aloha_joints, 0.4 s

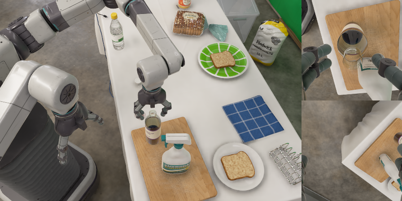R joints 110 11 -70 100 103 -110 3, 486 64 375, 0 0 -100, 0 100 0, 126, tips 0 -75 146, 12 74 147, -12 74 147. L joints -49 122 57 94 -75 82 65, 560 317 225, 0 0 -100, 82 57 0, 59, tips 0 38 145, 12 -37 147, -12 -38 147. Torso joints 198. Camera 843 -110 1046, -32 47 -82, 84 54 -2
[-0.853, 2.123, 0.989, 1.648, -1.308, 1.435, 1.142, 0.47, 0.000, 0.038, 0.145, 0.012, -0.037, 0.147, -0.012, -0.038, 0.147, 1.914, 0.184, -1.221, 1.745, 1.799, -1.911, 0.056, 1.00, 0.000, -0.075, 0.146, 0.012, 0.074, 0.147, -0.012, 0.074, 0.147, 0.198]

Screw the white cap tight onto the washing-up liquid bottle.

[-0.790, 2.124, 0.995, 1.634, -1.272, 1.498, 1.163, 0.47, 0.000, 0.038, 0.145, 0.012, -0.037, 0.147, -0.012, -0.038, 0.146, 1.914, 0.184, -1.221, 1.745, 1.800, -1.911, 0.056, 1.00, 0.000, -0.075, 0.146, 0.012, 0.074, 0.147, -0.012, 0.074, 0.147, 0.198]
